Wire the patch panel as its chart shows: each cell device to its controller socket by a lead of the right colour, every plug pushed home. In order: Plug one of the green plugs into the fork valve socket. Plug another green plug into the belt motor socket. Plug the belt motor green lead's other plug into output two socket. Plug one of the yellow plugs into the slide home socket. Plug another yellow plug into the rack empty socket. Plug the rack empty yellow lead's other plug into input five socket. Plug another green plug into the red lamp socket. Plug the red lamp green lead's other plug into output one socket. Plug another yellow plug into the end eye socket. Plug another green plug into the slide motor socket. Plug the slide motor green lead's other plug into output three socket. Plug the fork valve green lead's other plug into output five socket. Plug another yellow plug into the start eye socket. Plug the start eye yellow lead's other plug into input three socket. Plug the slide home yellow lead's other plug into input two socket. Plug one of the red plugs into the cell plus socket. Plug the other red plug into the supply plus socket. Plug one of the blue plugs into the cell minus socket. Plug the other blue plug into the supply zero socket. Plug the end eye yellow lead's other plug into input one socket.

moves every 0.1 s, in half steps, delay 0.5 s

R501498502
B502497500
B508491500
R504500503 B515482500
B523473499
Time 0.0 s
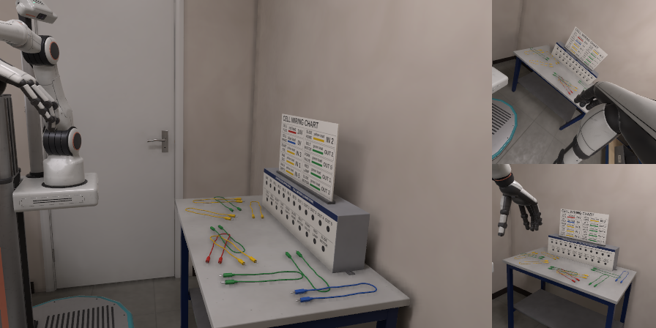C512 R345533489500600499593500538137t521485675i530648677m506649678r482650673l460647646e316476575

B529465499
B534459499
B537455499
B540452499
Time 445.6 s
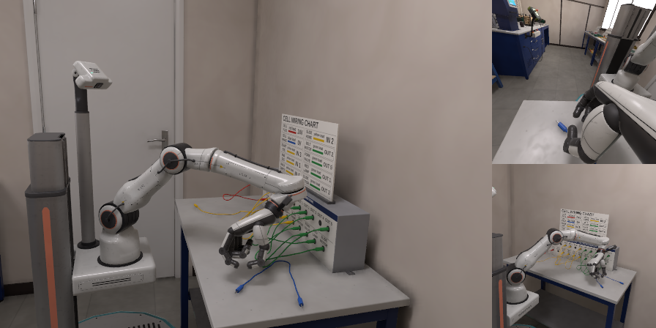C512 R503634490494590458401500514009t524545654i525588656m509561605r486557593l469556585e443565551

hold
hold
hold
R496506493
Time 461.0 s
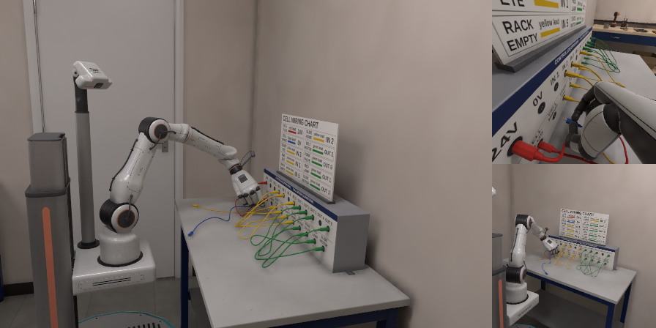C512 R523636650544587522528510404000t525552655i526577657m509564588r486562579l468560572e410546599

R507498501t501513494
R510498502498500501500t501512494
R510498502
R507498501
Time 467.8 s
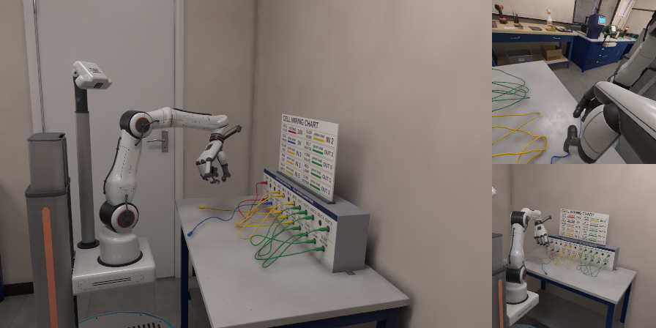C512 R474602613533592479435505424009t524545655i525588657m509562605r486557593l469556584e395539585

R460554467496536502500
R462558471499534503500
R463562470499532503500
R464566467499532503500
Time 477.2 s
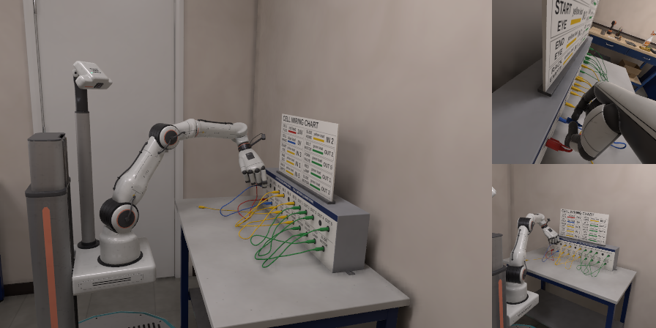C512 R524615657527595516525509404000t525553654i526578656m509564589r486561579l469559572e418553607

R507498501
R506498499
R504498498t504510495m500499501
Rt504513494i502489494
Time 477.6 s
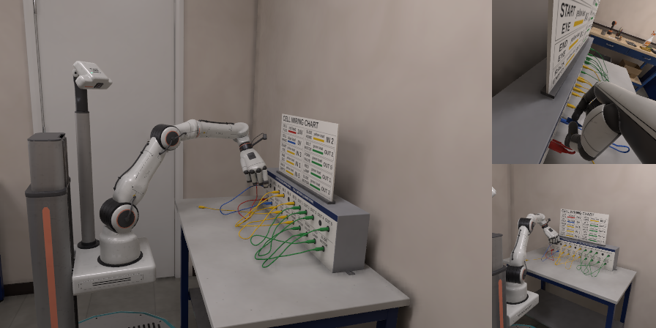C512 R526615658527595516525509404000t525553654i526578657m509565588r486561579l468560572e419553608

Rt504515493i503487492
Rt504517492i503485491
Rt504519491i503483490
R504498498502502499500t505521489i504481488
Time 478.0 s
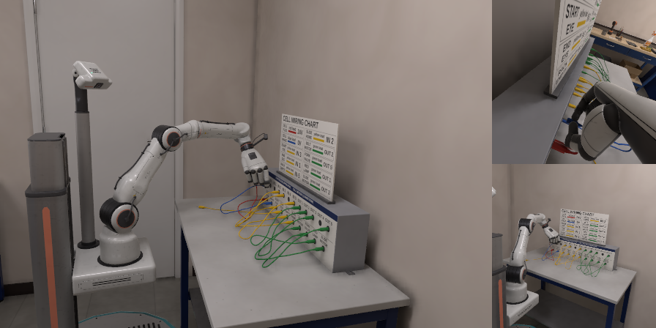C512 R527615658527595516525509404000t525553654i526578656m509564588r486561579l468560572e420554609

R508498498502504499500
R512496501500506500500
R512498501500506500500
R513498500
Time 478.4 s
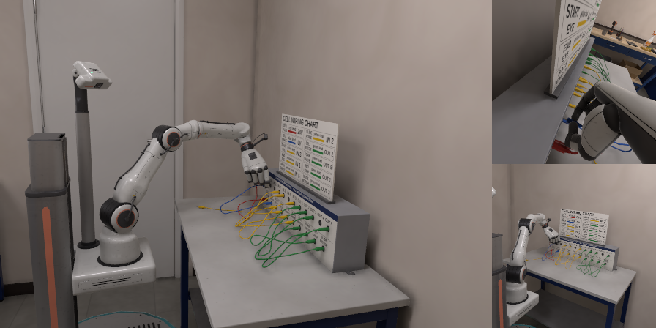C512 R527615658528595516525509404000t525553654i526578656m509564589r486561579l468560572e420554609

R515498499500502500500
R516498500500502500500t504520490i504480488
R518498504
R517498502
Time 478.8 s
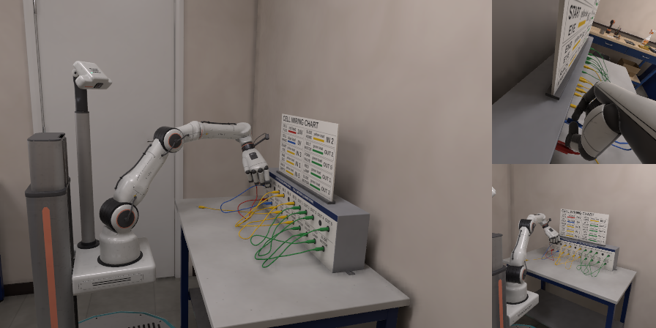C512 R528615659528595515522509403000t524553654i526578657m509564589r486561579l468560572e422556610

hold
hold
hold
R507498501t505513493i502485491
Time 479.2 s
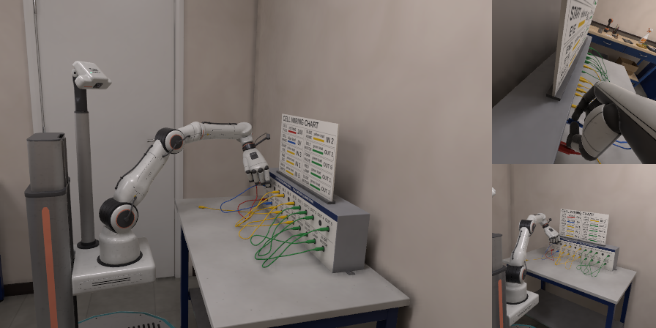C512 R529615659529595515520510403000t521554654i526579657m509564589r486561579l468560572e423558611

R504498500t501504498i500495498
R500498500t501499500i501500500l500500501
R496498497i501501500l500500501
R491500496500498500500t500498500i500502500l501500500
R485500492501496497500t500497500i500502500l501500500
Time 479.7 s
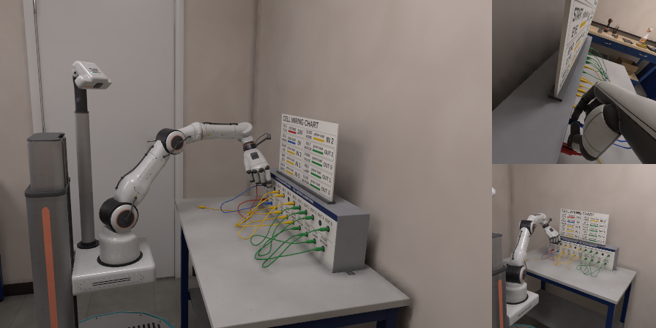C512 R530615659529595515520510403000t520554654i526579657m509564589r486561579l468560572e424558611

R479498491501496497500t500494500i499507499m500499503r500499502l501499502
R476496490501494497500t502495500i499506499m500499508r500498506l500499504
R480498493t503498500i499503499m500499508r501495507l501497507
R485498492501498497500t503500501m499500509r500498508l502496506
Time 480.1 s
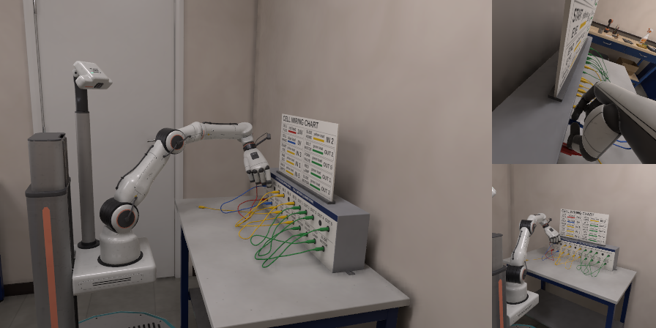C512 R529615659529595515521510403000t521553654i526581658m509564589r486561579l468560572e423557611

R490500494i500499500m499500508l501498506
R494498497500498500500m500500503r500500506l501499504
R496498497m500500503r500500503
Rm500500503r500500503l501500502
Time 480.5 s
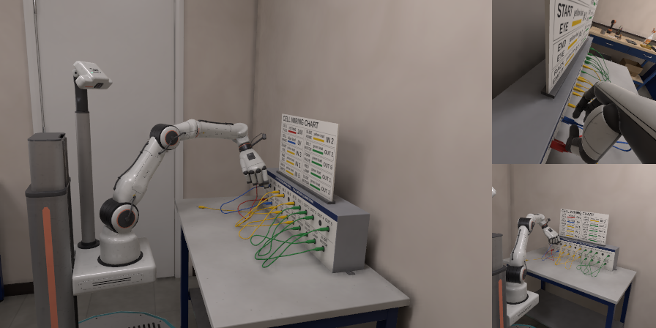C512 R525615658530594517525510404006t522547654i525587657m509562596r486558585l468558577e417552607

Rr500500502
Rl500500501
Rt500503500i500497500
Rt500505500i500495500
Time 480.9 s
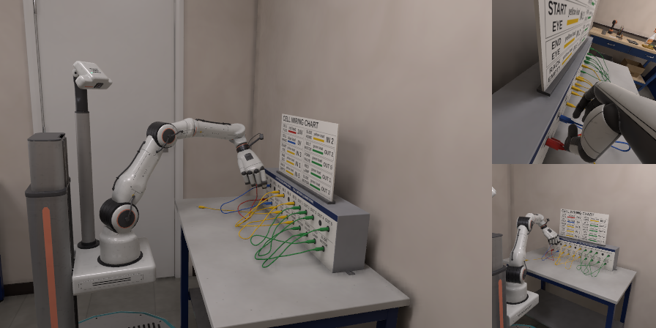C512 R523616658531594517526509404006t524548655i525586657m509562602r486557592l470555583e416551606

R498498496i500495500
Rt501504500i501495500
Ri501495500
Rt500503500i500494500
Rt500504500i500494500
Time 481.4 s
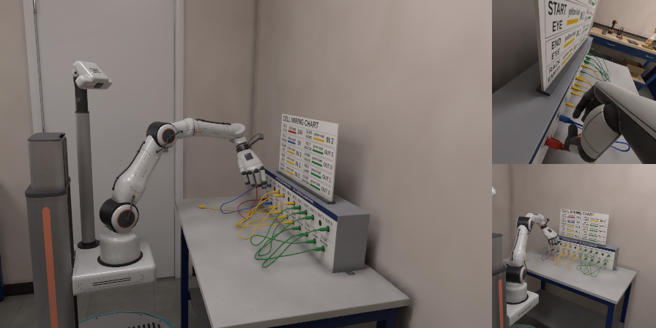C512 R523615657531594517526509404003t524549655i525585657m509562605r486557594l470555584e416551605

Rt500504500
Rt500500499i500499499
Rt501508496i502491495m500500498r500500498l501500499
Rt502513493i503486492m500500495r500500496l501501496
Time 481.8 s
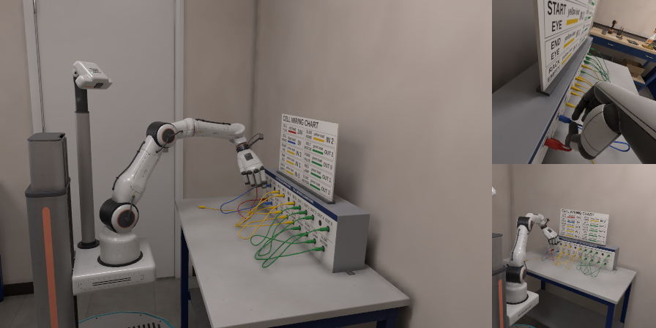C512 R523615657531594517526509404000t525554655i526579657m509562605r486557594l470555584e416550605

Rt502512494i503487493r500500496
Rt501513493i502486492m500500495r500500496l501500496
Rm500500496r500500496l500500497
Rt502514493i502485491m500500496r500500496l500501497
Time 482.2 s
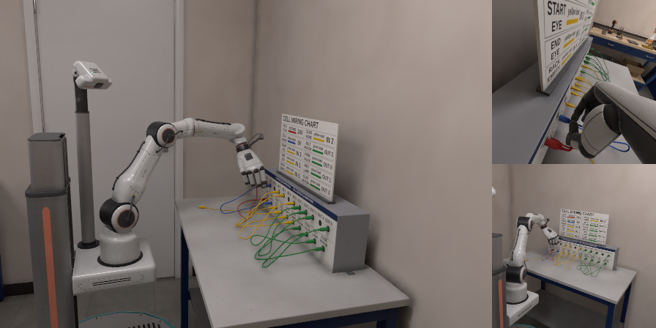C512 R523615657531594517526509404000t524556655i526576658m509562605r486557594l470555584e416550605

R502498499t503515492m500501496r499501497
R504498500i503484491r499501497l500501498
R509496500
R513496502t503516491i503483489m500500499r500502498l500501498
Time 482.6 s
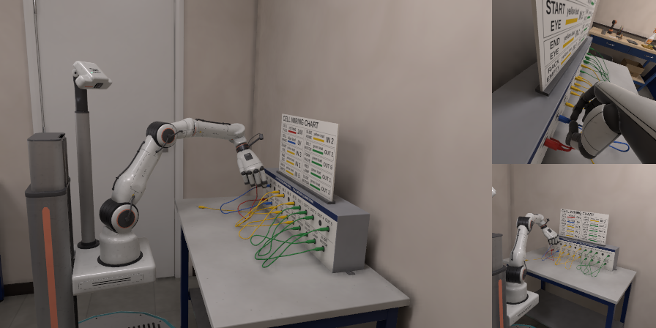C512 R523615657531594517526509404000t523556655i526576658m509562599r486557589l470556580e416551605

R515496503
R515498503t503517490i502481488m500500498r500502498
R515498503
R511498503t505518490i504481488l501500499
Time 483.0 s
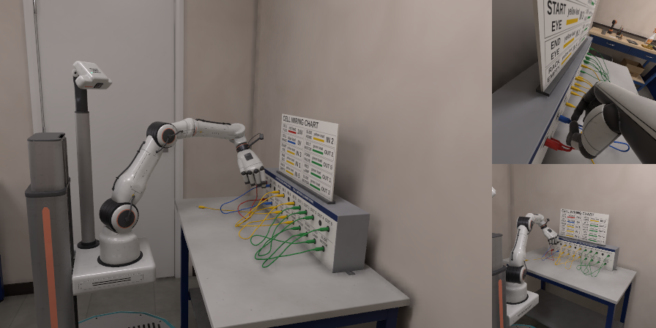C512 R523616657530594517525510404000t524556655i528576658m509563594r486558585l469557576e416551606

Rt505519489i504480487m500500499r500500499
R509498504
R509498504t505520488i505479486m500501499r500501499l500501499
hold
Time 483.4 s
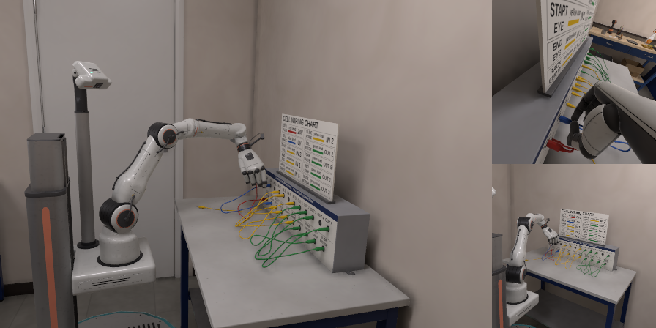C512 R525615658530594517525510404000t523556655i527576658m509563593r486560582l469558575e417552606

hold
R505498502t505518489i504481487
R504498500t503508495i502492493m500498505r499499502l501497503
R502498499t503495499i500505497m500497510r500497509l502495506
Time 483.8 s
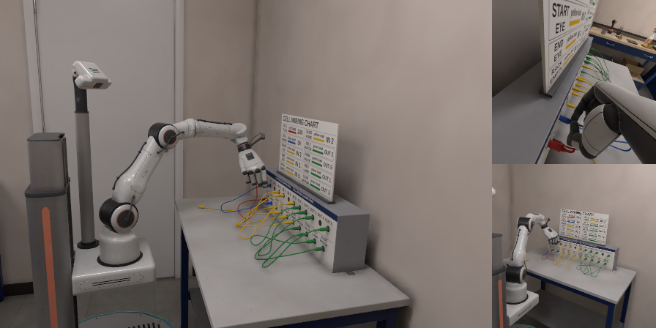C512 R525615658531594517525510404000t522557655i526576658m509563591r486560582l469558574e417552607

R499498498t502491501i499509499m499499512r500495508l501498506
R496498497t502489501i499510500r500498509l500499504
R494498497t500494501i499506501m500500503r500501504l500500503
R493498495m500500502r500501502
R493498495t500501500r500500501l501500503
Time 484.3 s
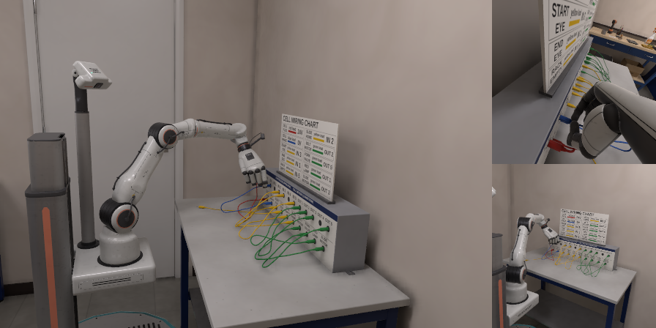C512 R525615658531594517525510404000t523556654i526577656m509561596r486559585l470556577e417552606

Ri500499500r500500501
R496498497i500499500
Rl500500501
hold
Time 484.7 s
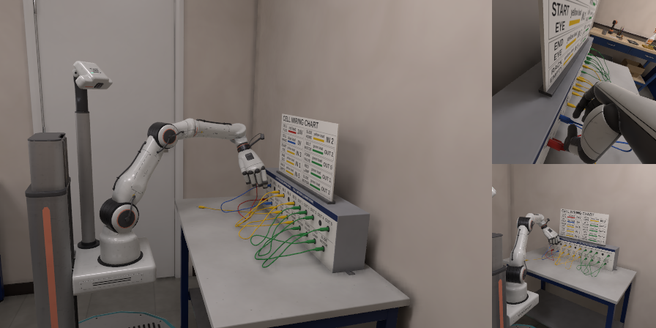C512 R524615658531594517526509404006t525547655i525586656m509561604r486557593l470555582e416551606

R499496498t500497500i500502500
R494486497502500499500
R486474494504498498500
R476460493504494500500
R468454492505488504500
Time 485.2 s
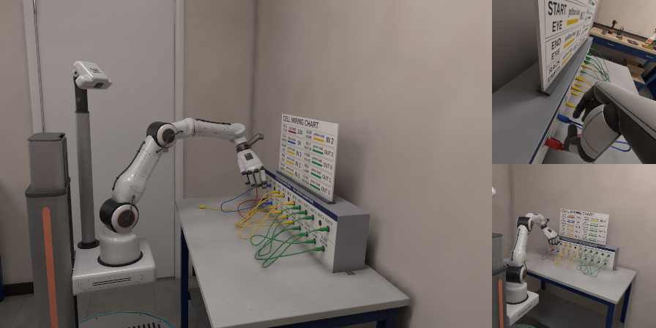C512 R523615657531594517526509404005t525548655i525586657m509562605r486557594l470555584e416551605

R465458494506478511500
R465468494506470515500
R467478497505468518500
R465484498505466518500
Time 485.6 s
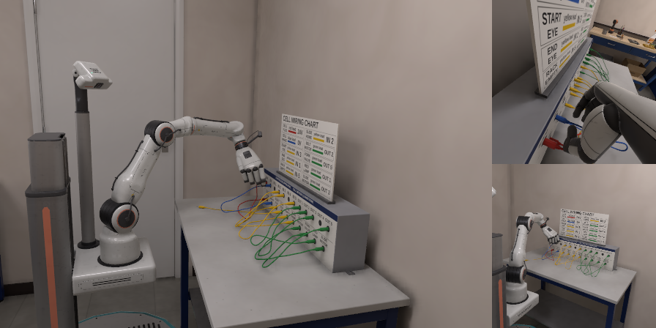C512 R520610657531593520528511405009t525545655i525588657m509562605r486557594l470555584e412548603

R468488499505466518500
R469490496504466516500
R470492498506466515500
R469494501507466512500
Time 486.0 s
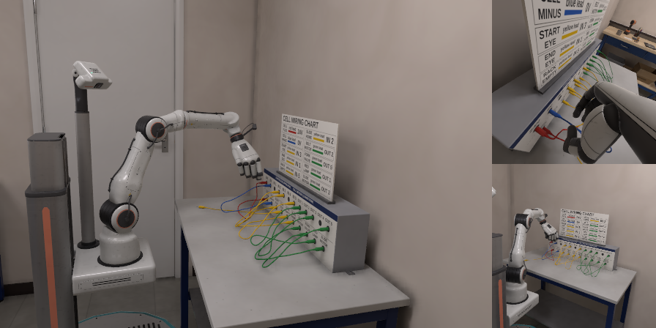C512 R512604657516594528545518413009t525545655i525588657m509562605r486557594l470555584e406543595

R470494500506466511500
R470496500506466511500
R472496499506466511500
R472498499507464510500
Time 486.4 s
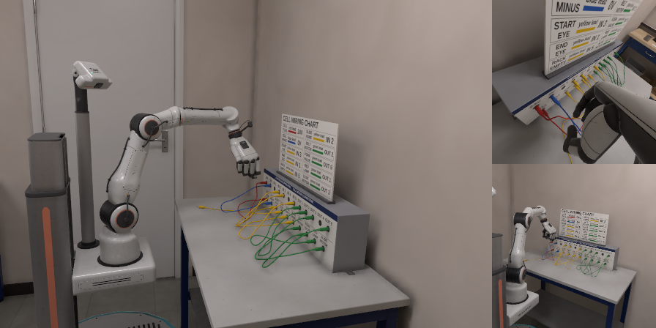C512 R504602657496594533564528428009t525545655i525588657m509562605r486557594l470555584e403541590

R473496501508464507500
R471498502508464507500
R471500502509464504500
R473500501511466503500
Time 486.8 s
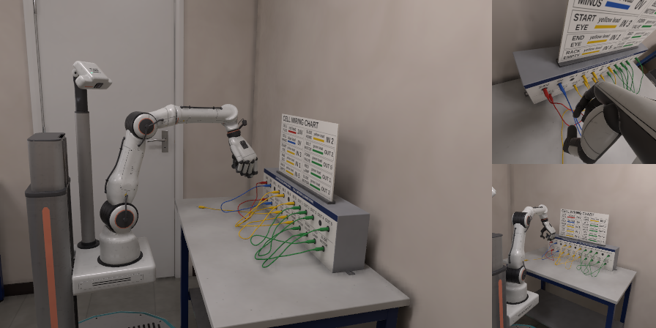C512 R497601658479592533578536449009t525545655i525588657m509562605r486557594l470555584e400540586

R470502500511466503500
R471504502510464502500
R471506502509464500500
R473508501509466500500
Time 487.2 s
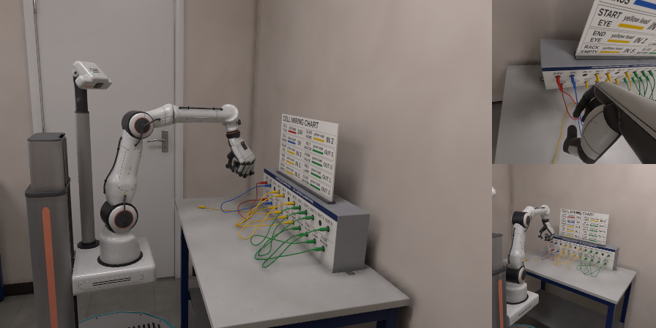C512 R490601659466589531587542475009t525545655i525588657m509562605r486557594l470555584e397539583

R471510502511466499500
R471514502512466498500
R473516501512466498500
R475518500514466497500
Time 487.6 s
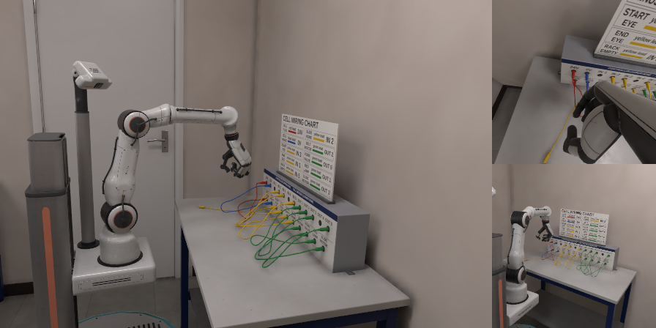C512 R484602659457586526590544503009t525545655i525588657m509562605r486557594l470555584e394538581

R475522500513466495500
R473524501515466494500
R476528502515468494500
R478530501516470492500
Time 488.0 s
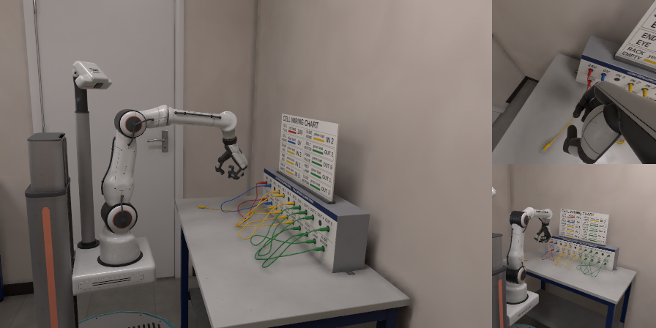C512 R477606659452585520586541531009t525545655i525588657m509562605r486557594l470555584e392538579

R477534499518470491500
R477534499518470491500
R478538498517472489500
R477540499516474487500
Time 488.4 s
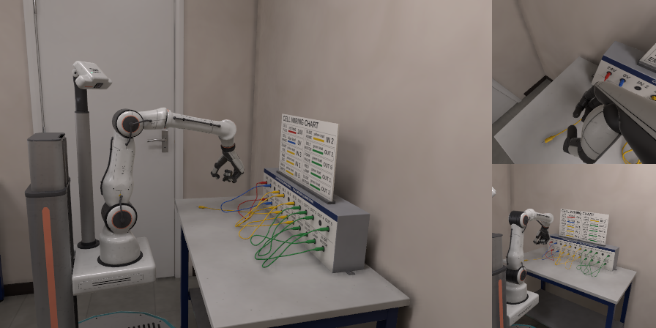C512 R472610660451586516577534554009t525545655i525588657m509562605r486557594l470555584e391537577

R475544500516476487500
R475546500516478487500
R473548501516478487500
R473546501512480489500
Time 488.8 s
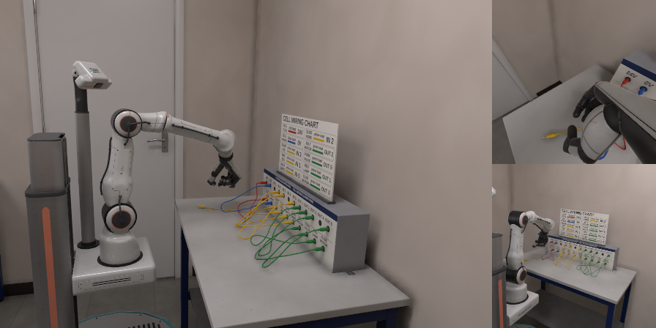C512 R467620660454588515562519576009t525545655i525588657m509562605r486557594l470555584e389537576

R480534501506488494500
R486522503
R492512502501498502500
R496506500
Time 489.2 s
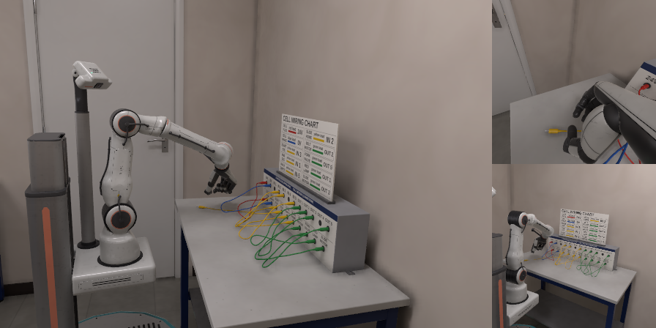C512 R462630661461590517547503588009t525545655i525588657m509562605r486557594l470555584e389537576

hold
R499500498
hold
hold
